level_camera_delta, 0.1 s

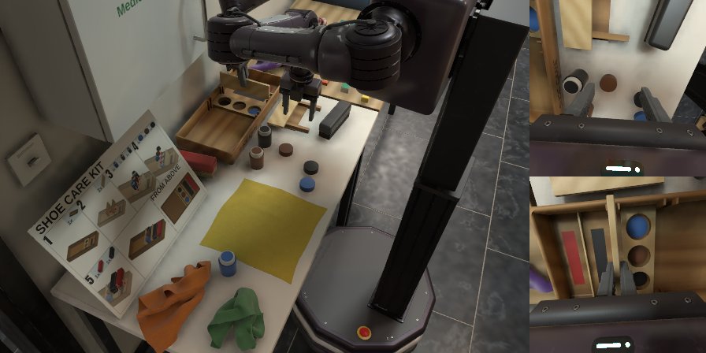R -66 932 1266, 11 99 -5, -41 0 -91, 7. L 101 889 1057, 0 100 0, 93 0 -37, 68. Base. Camera 1781, 0 74 67, 100 0 0

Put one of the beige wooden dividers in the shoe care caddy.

R500503500500500500497 L500500500 B500500500
